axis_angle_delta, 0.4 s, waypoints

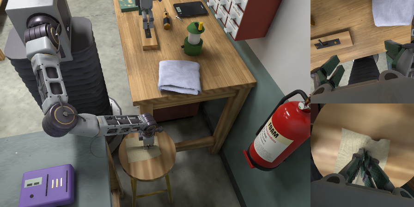R 421 -527 654, 0 0 -100, -8 -100 0, 5. L 500 -89 1140, 0 0 -100, 0 -100 0, 112. Camera 329 -1107 1798, 13 60 -79, 98 -21 1

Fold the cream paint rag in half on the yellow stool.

right position: 0.0 0.1 0.5; rotation: 0.24 0.97 -0.01 0.4; gripper: 0.6
left position: 0.0 0.0 0.0; rotation: -0.74 -0.67 0.00 0.1
